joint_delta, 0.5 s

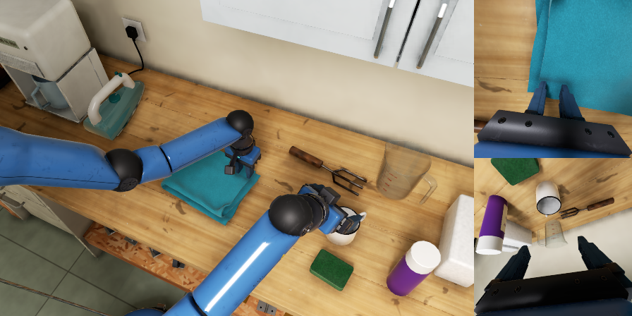R joints -22 36 76 0 -67 0, 734 53 240, 65 27 -71, -38 93 0, 94. L joints 14 33 53 0 -84 24, 614 352 27, 3 1 -100, -62 79 0, 28. Torso joints 807. Camera 434 -278 1001, 14 57 -81, 94 -33 -6

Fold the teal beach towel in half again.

R500501498500500500500 L500500498500503498478
